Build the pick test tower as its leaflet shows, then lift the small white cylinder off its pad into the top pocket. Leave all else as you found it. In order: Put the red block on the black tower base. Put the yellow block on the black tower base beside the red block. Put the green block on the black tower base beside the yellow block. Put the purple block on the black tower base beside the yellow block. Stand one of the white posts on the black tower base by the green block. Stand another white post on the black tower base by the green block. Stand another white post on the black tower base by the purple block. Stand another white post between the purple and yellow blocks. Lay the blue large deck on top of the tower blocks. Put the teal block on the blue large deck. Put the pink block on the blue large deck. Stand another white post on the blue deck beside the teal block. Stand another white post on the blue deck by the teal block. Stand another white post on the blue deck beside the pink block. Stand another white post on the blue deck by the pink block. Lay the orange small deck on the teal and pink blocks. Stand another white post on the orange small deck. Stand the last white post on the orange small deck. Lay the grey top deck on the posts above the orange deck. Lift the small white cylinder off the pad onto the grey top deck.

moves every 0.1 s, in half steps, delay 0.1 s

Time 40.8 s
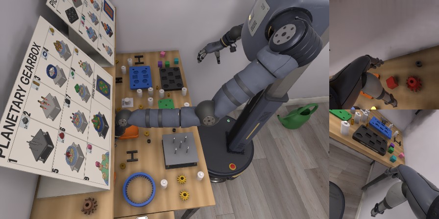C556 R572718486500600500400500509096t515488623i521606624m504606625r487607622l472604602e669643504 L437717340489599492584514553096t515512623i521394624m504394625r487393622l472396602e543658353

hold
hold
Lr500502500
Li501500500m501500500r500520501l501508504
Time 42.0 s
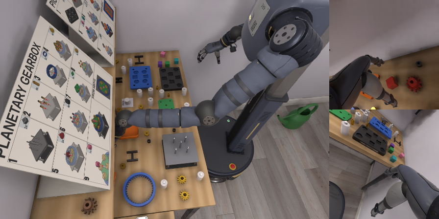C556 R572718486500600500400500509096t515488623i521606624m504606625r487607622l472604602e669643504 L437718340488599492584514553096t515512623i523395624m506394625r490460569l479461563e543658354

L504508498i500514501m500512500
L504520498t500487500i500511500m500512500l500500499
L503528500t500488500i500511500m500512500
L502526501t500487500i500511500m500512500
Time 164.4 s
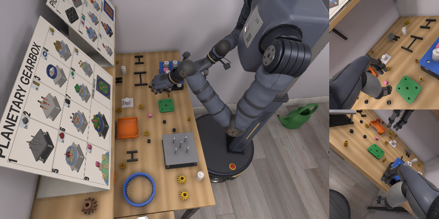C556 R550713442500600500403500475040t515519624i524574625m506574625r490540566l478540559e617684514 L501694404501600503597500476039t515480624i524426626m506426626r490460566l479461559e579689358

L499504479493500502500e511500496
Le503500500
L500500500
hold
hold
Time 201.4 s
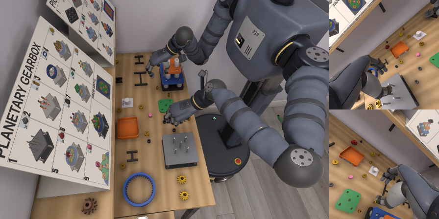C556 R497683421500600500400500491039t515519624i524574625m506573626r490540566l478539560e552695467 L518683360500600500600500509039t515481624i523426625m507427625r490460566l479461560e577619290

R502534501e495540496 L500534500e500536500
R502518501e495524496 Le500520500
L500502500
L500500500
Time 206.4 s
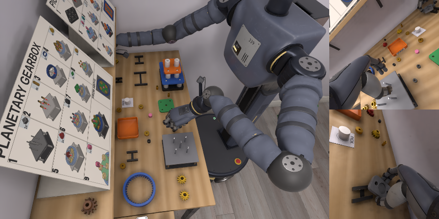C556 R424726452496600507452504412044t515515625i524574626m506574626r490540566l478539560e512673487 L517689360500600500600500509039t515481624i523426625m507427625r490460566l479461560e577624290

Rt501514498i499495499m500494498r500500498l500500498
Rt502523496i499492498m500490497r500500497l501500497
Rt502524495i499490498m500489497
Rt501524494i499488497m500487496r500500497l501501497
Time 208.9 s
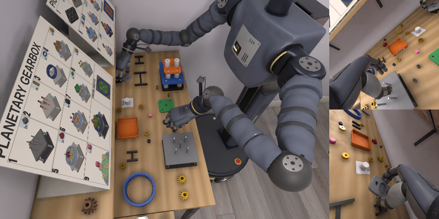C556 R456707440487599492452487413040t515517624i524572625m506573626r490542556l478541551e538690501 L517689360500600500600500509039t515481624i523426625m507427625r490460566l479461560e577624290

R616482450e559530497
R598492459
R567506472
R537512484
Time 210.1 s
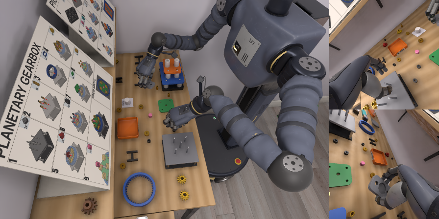C556 R481703429488599492452487413040t516517624i524573625m506573625r490542556l478541551e551692500 L517687360500600500600500509039t515481624i523426625m507427625r490460566l479461560e577620290

R502448501e493456499 L502448501e501452498
R500450500e494456501 L502450501e500454500
R500456500e497458500 L500456500e500458500
R500462500e500460500 L498462499e500462500
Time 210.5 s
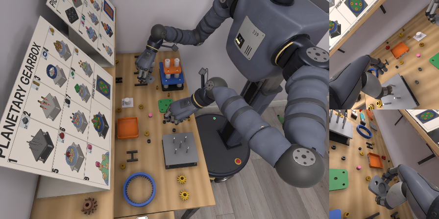C556 R481693429488599492452487413040t516517624i524573625m506573625r490542556l478541551e550683500 L518676360500600500600500509039t515481624i523426625m507427625r490460566l479461560e577611290

R500460500e500460500 L498460499e500462500
R500460500e501460498 L500460500e500460500
R500460500e501460498 L502460501e500458500
R500468500t501524495e504460501 L500468500e500462500
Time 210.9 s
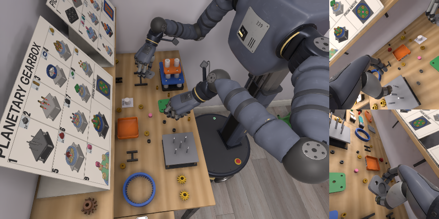C556 R481684429488599492452487413040t516517624i524573625m506573625r490542556l478541551e550674500 L517668360500600500600500509039t515481624i523426625m507427625r490460566l479461560e577602290

R500482500e507470501 L500482500e499476502
hold
hold
hold
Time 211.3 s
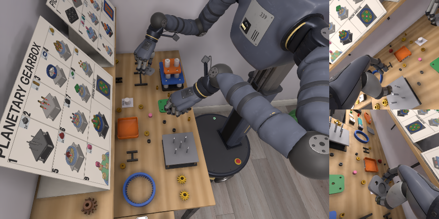C556 R481681429488599492452487413040t516517624i524573625m506573625r490542556l478541551e551670500 L517664360500600500600500509039t515481624i523426625m507427625r490460566l479461560e577599290

R500498500
hold
R505498504500498500500
R514498514502494501500e512502505
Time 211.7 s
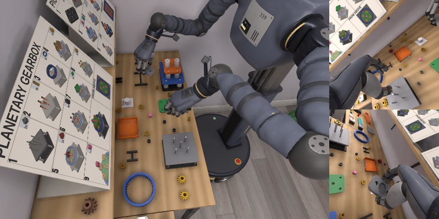C556 R481681429488599492453487413040t516517624i524573625m506573625r490542556l478541551e551670501 L517664360500600500600500509039t515481624i523426625m507427625r490460566l479461560e577599290

R532498531504484501500e531506507
R552496550504474501500t500525495e547508512
R571492568505464504500e562506519
R583490578506458508500e572504523
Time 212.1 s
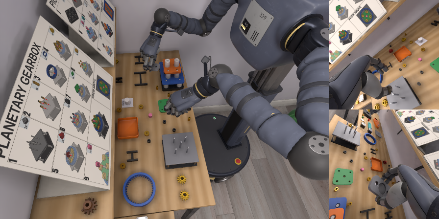C556 R489680437488599492465489407040t515517624i524573625m506573625r490542556l478541551e557671502 L517664360500600500600500509039t515481624i523426625m507427625r490460566l479461560e577599290

R588486582508454512500e575498522
R586484575508454512500e570494521
R576484565508458512500e562492519
R560488549507466511500e547492515
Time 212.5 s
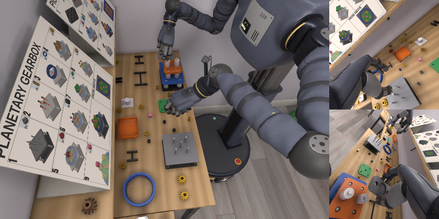C556 R508677454481598493498492400040t514517625i524573625m506573625r490542556l478541551e574671507 L517664360500600500600500509039t515481624i523426625m507427625r490460566l479461560e577599290

R538492529505478507500e528494510
R517496511502490501500e509496505
R505500504e499500502
R499500502e497500500
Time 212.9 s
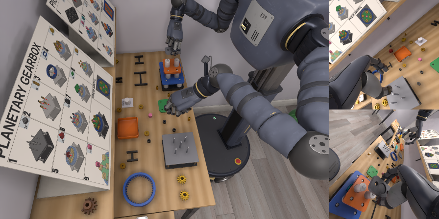C556 R515676459478597492512494401040t514517625i524573625m506573625r490542556l478541551e581670509 L517664360500600500600500509039t515481624i523426625m507427625r490460566l479461560e577599290

hold
hold
hold
R500510500501500498500e505496507
R501524498e513490516
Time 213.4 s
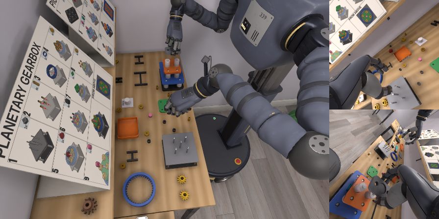C556 R514676459478597492512495401040t514517625i524573625m506573625r490542556l478541551e581670510 L517664360500600500600500509039t515481624i523426625m507427625r490460566l479461560e577599290

R503546497501502498500e526488522
R505558497t503525494
R504542498
R500518500500500500500
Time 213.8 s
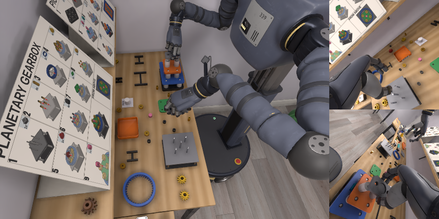C556 R515686459479598493511495401040t515517625i524573625m506573625r490542556l478541551e587668512 L517664360500600500600500509039t515481624i523426625m507427625r490460566l479461560e577599290

R497512500
R498514499
R500516500
R499516502
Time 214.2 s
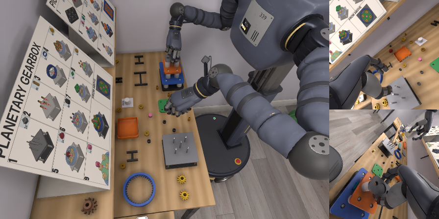C556 R515689459479598493511496401040t515517624i524573625m506573625r490542556l478541551e587668511 L517664360500600500600500509039t515481624i523426625m507427625r490460566l479461560e577599290

hold
R500504500
hold
hold
R500500500
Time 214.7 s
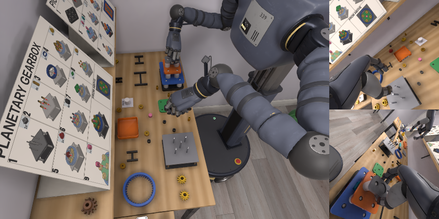C556 R515690459479598493511496401040t515517624i524573625m506573625r490542556l478541551e588668511 L517664360500600500600500509039t515481624i523426625m507427625r490460566l479461560e577599290

hold
hold
hold
R500500500
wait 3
Rt501523495m500489497 L499500502m500499500
Rt500511498i499495499m500495499 L486502511503500503500
R499502502t500499500i500501500m499500500 L470508524506500502500
R499502502t500499500i500502500m500502500 L450526545509502505500
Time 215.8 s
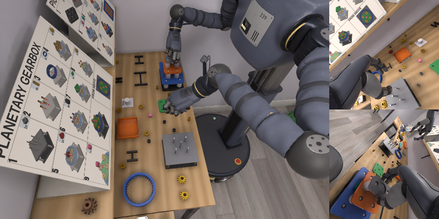C556 R515690459479598493511496401041t515517624i524573625m506573626r490542556l478541551e588668511 L515665362499600502600501509040t515481624i523426625m507426625r490460566l479461560e576600291

R500500500t500498500i500503500m500503500 L435546558512502507500
Rt500497500i500504500m500504500 L426560566514502509500e435550548
R499498502t500492500i500508500m500509500r500499502l500499502 L421564568514502509500e437550552
Rt500494500i500508500r500499504l501497503 L420566569515502507500e443558557
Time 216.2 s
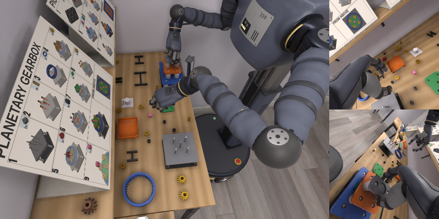C556 R514690459479598493511496401052t515512625i524579625m506579626r490542557l478541552e588668511 L499677376494599511600505507040t515481624i523426625m507426625r490460566l479461560e560610301

R500494500t500497500l501498505 L420566569516502508500e451562560
R501482498r500499506l500500504 L424564567515502510500e458558561
R498466496500502500500l500500503 L427564567515502510500e464558563
R479458491500518497500r500499505 L427564567514502509500e469562570
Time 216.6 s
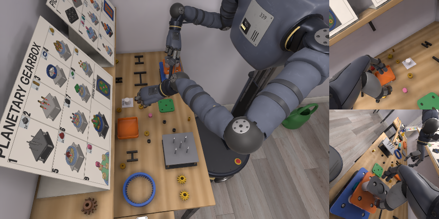C556 R514687459479598493511496401060t515509624i524584625m506584626r490541562l478539557e587668512 L484689390490597521599509507040t515481624i523426625m507426625r490460566l479461560e552619311

R455460486501536493500r500500502l500500502 L426566566514502509500e472560575
R440472485502548488500r500500502 L422568563515502510500e474556582
R433486487500554487500 L419570561515502510500
R434500492500556487500l501500501 L423568559514502509500
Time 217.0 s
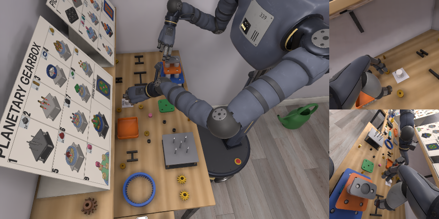C556 R505680457484599499483497402060t515509624i524584625m506584626r490540566l478539559e577671508 L468703404485594532599513506040t515481624i523426625m507426625r490460566l479461560e546631328

R435512501499556489500 L434564555512502507500
R436526515498554490500e483514455 L456552539509500505500
R436538531495554491500 L478540521505500504500
R440546557495552491500 L491522505
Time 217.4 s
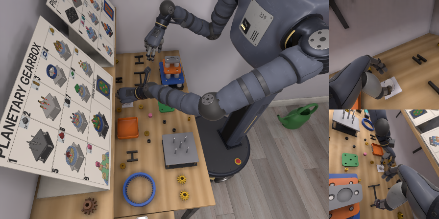C556 R489685460495600502440498420060t515509624i524584625m506584626r490540566l479539559e570675497 L455716415483590539598516505040t515481624i523426625m507426625r490460566l479461560e543642351

R450550580496544492500
R468552593498530496500
R484550593498518499500e520496516
R494542573500508500500
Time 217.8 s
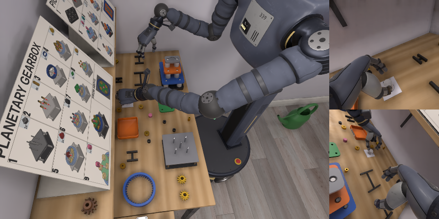C556 R481696478500600499423500437060t515509624i524584625m506584626r490540566l479539559e572675498 L455717415482590539598517505040t515481624i523426625m507426625r490460566l479461560e543643352

R499532546
R499516520502502501500
R501504506
hold
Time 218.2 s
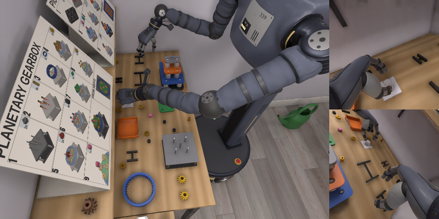C556 R481700484500600500421500438060t515509624i524584625m506584626r490540566l479539559e573674500 L455717415482590539598517506040t515481624i523426625m507426625r490460566l479461560e543643352

hold
L502518501t500496500i500504500m500504500e511520512
L504534501t500495500i500505500m500505500e519532521
L507532501t500495500m500505500e516526521
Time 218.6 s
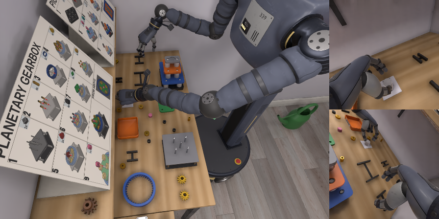C556 R481700484500600500421500438060t515509624i524584625m506584626r490540566l479539559e574675500 L455721415482590539598517506034t515478624i523429625m507429625r490460566l479461560e545646354

L503520500t500496500i500505500m500505500e510514516
L502512501t500496500i500505500m500505500e504506511
Lt500496500i500505500m500505500
Lt500496500i500505500m500505500
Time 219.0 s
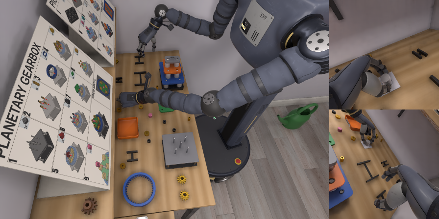C556 R481700484500600500421500438060t515509624i524584625m506584626r490540566l479539559e574674500 L456724415482590539598517505024t515474624i523434625m507434625r490460566l479461560e546648356

Lt500499500i500501500m500501500
Lt501493498i500502499m499503498r500500499l500500499
L500496500t501486496i499505498m499505497r500500497l500500497
L504476501t502482495i499508498m499508497
L512452505502502501500i499508498r500500497l501500497
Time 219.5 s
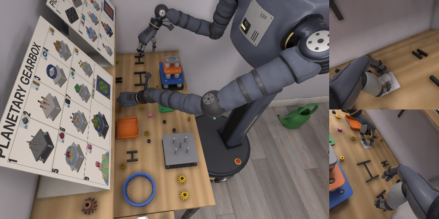C556 R481700484500600500421500438060t515509624i524584625m506584626r490540566l479539559e574674500 L456723415482590539598517506021t515472624i524436625m506435625r490460564l479461558e546647354

L535430521502508501500m500508497r500500497l501499497
L560418541500514500500t501484495e496470435
L574418555500518500500m500508497r500500497l500500498
L577426563501520498500r500499497l500500498
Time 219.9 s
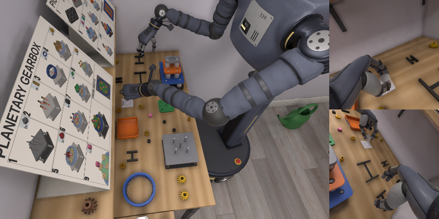C556 R481700484500600500421500438060t515509624i524584625m506584626r490540566l479539559e574674500 L465708421484590541598518499020t515471624i524436625m506436625r490460561l479460555e546643342

L582434567500522497500
L586434568498522499500e487474487
L585432567500522500500r500499498l500499498e485470493
L585426567501522498500e482470500
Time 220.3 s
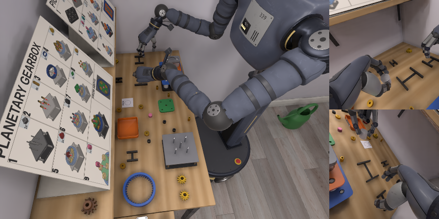C556 R481700484500600500421500438060t515509624i524584625m506584626r490540566l479539559e574674500 L481695433490590542597518486020t515471624i524436625m506436625r490459559l479460553e545639339

L586424568501522498500e480472509
L589428568498522499500r500499499l500499499e478474518
L594456569498524499500e483488527
L595490567501522498500e493508533
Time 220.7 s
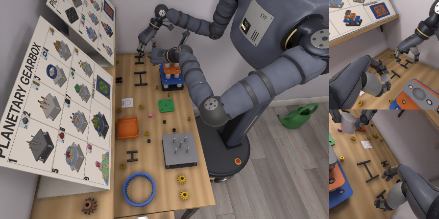C556 R481700484500600500421500438060t515509624i524584625m506584626r490540566l479539559e574674500 L502677450497590543593518469020t515471624i524436625m506436625r490458557l478459551e540633342

L570516550501516498500
R500500500 L541526529500510500500
L515520513
hold
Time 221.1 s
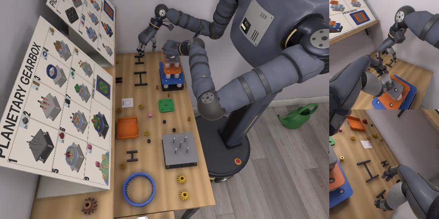C556 R481700484500600500421500438060t515509624i524584625m506584626r490540566l479539559e574674500 L515681459502590543590517459020t515471624i524436625m506436625r490458556l478458551e541638347

hold
hold
L500506500498500499500
L500512500496500499500
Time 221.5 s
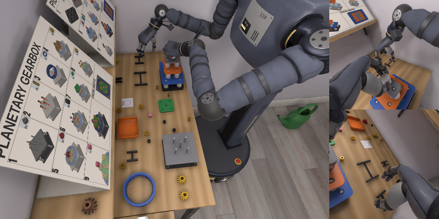C556 R481700484500600500421500438060t515509624i524584625m506584626r490540566l479539559e574674500 L515681459502590543590517459020t515471624i524436625m506436625r490458556l478458551e541638347

L499516502
L499516502
L500512500t500484495i499508497r499499499
L500508500
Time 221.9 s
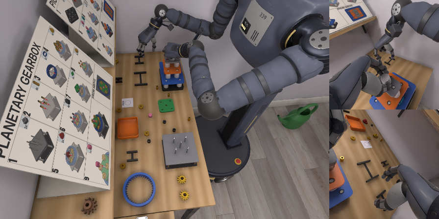C556 R481700484500600500421500438060t515509624i524584625m506584626r490540566l479539559e574674500 L515685459503591542590516459020t515471624i524436625m506436625r490458556l478458551e542639348

L500506500
L500502500
hold
hold
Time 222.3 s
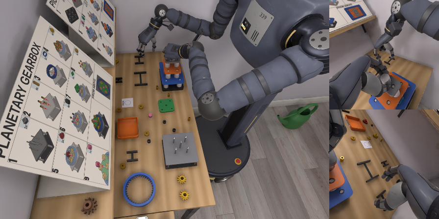C556 R481700484500600500421500438060t515509624i524584625m506584626r490540566l479539559e574674500 L515685459503591542590516459020t514471624i524437625m506436625r490457556l478458551e542639348

Lt500492498i499504499m500504499
Lt500499500i500500501m500501500
Lt500501500i500498500m500498500
Lt500502500i500497500m500497500
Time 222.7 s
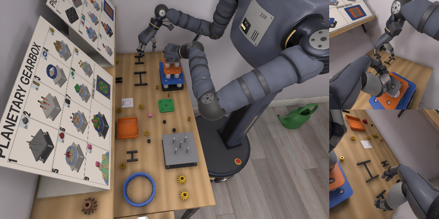C556 R481700484500600500421500438060t515509624i524584625m506584626r490540566l479539559e574674500 L515685459503591542590516459022t514473624i524435626m506435625r490457556l478458551e542639348

Lt500504500i500496500m500496500
Lt500507500i500493500m500493500r500501502l500501501
L500500500r501503503l501502505
Li500496500r500502506l500501504
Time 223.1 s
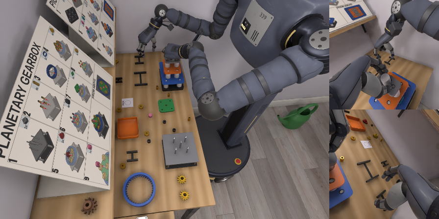C556 R481700484500600500421500438060t515509624i524584625m506584626r490540566l479539559e574674500 L515685459503591542590516459036t514479624i524429625m506428625r490458557l478459552e542639348

Lt501501500i500498500r500501504l501502504
Ll501501504
Lr500500502l501501504
Lr500500502
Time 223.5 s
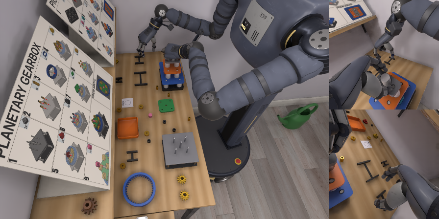C556 R481700484500600500421500438060t515509624i524584625m506584626r490540566l479539559e574674500 L515685459503591542590516459038t515480624i524427625m506427625r490460562l479461557e542639348

Lr500500502
L500498500r500500502l500500501
L500488500r500500502
L499468502r500500502e487478500
L510450488494496501500e481466495
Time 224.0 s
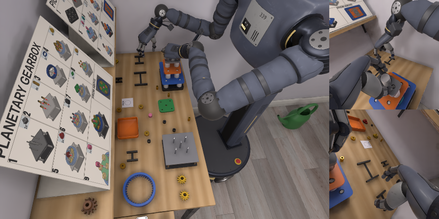C556 R481700484500600500421500438060t515509624i524584625m506584626r490540566l479539559e574674500 L515684459503591542590516459038t515480624i524427625m506427625r490460565l478461559e541637348

L530440460483488499500e482460488
L547446430473480498500e484460485
L559462409464476499500e487464484
L565478401461474497500e491474495
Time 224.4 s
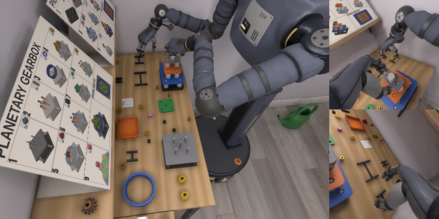C556 R481700484500600500421500438060t515509624i524584625m506584626r490540566l479539559e574674500 L520673451500595532593512465038t515480624i524427625m506427625r490460566l479461560e538631345

L564488405461472494500e490482502
L555500423467476493500e492492509
L538514451475484495500
L522516474485492496500
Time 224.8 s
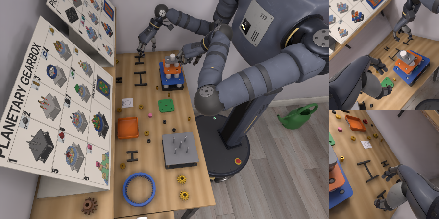C556 R481700484500600500421500438060t515509624i524584625m506584626r490540566l479539559e574675500 L534671429499600505599502483038t515480624i524427625m506427625r490460566l479461560e536628345

L509510489
hold
L501502498497500500500
hold
